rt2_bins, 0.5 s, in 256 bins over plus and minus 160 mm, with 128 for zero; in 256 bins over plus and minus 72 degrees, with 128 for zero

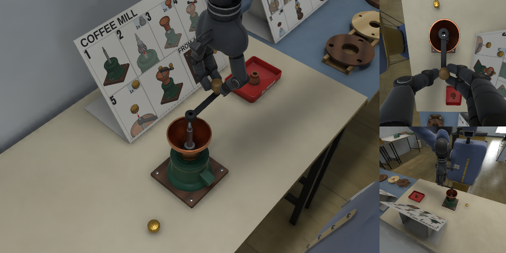R 505 -59 256, 0 0 -100, 100 0 0, 13, tips 0 -18 176, 15 18 178, -15 17 177. Camera 103 434 873, 45 -45 -77, -71 -70 0

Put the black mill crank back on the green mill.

0 129 128 120 128 128 128 255 128 128 128 128 128 128 128 128 128
